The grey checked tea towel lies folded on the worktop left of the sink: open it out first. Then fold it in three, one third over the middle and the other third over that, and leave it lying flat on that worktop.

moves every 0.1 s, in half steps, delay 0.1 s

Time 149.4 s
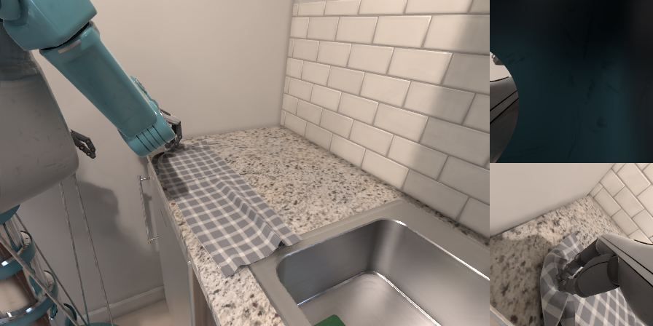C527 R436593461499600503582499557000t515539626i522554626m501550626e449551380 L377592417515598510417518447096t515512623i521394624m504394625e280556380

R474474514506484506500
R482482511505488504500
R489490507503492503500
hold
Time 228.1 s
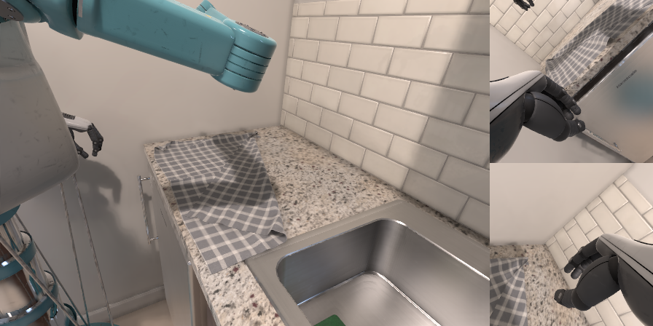C527 R495539461521596517552474581031t515524624i521569625m504570626e497512364 L385590429516598507410518459010t515466624i521441625m504440625e288558391

Re493510502
hold
hold
R500496500
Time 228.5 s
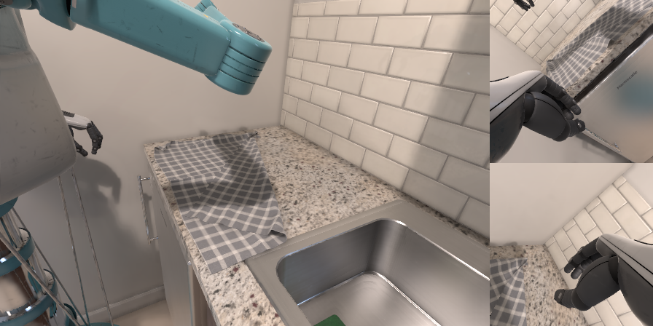C527 R495538461521596517552475581031t515524624i521569625m504570626e495513364 L385589429516598507410517459010t515466624i521441625m504440625e288555391

R499498497t500498500i500502500m500502499
R497506489
R495516477499498502500
R489526458497494503500
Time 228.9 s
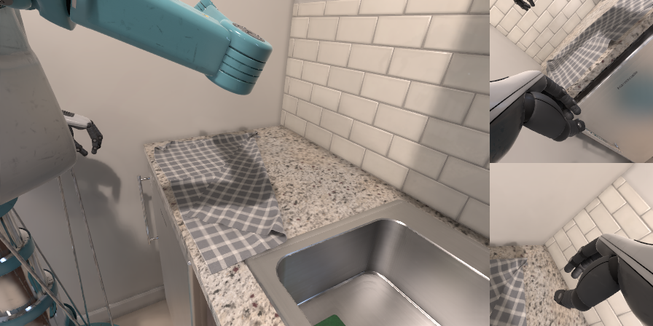C527 R494537460521596517552474581032t515523624i521570625m504570625e496513364 L385589429516598507410518459010t515466624i521441625m504440625e288555391

R484536440496492505500
R482546427494492506500
R481552420494492506500
R480556415494490506500
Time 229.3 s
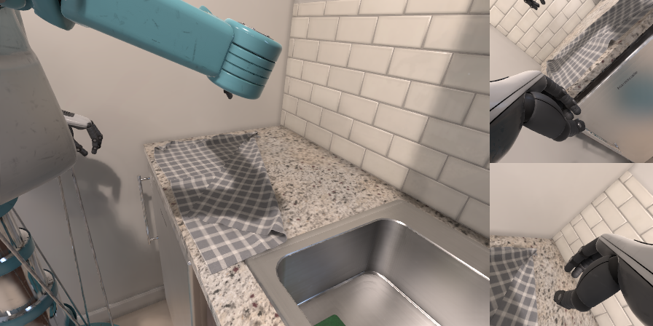C527 R491545448517597515549478584035t515522624i521571625m504571625e498512352 L385589429516598507410518459010t515466624i521441625m504440625e288555391

R478554415494490506500
R478554415493490508500
R480554415493490508500
R480554415493490508500
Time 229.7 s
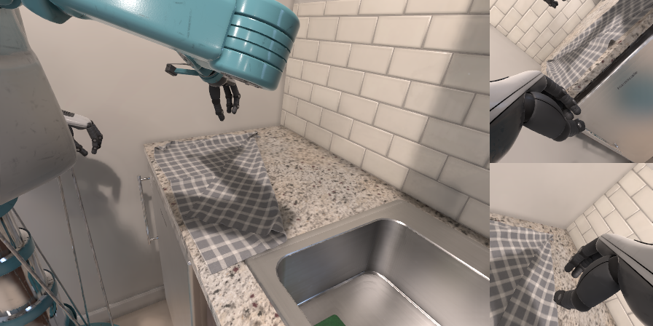C527 R487557430512599512543484589035t515522624i521571625m504571625e501505336 L385589429516598507410518459010t515466624i521441625m504440625e288555391

R477554416494490506500
R477556416494490506500
R480556415494490506500
R480556415494490506500
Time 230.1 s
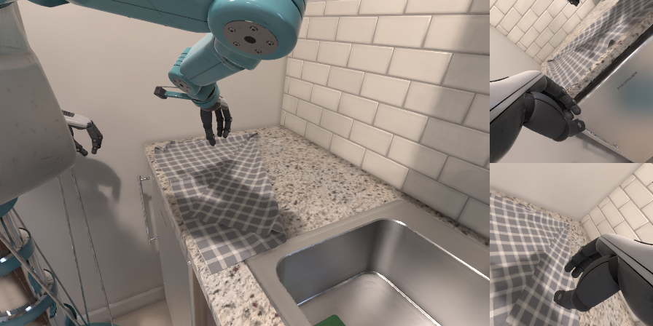C527 R482569412507599509537489592035t515522624i521571625m504571625e502493326 L385589429516598507410518459010t515466624i521441625m504440625e288555391

R479556417494492506500
R479558419492492506500
R480560422492492504500
R484558429493494502500
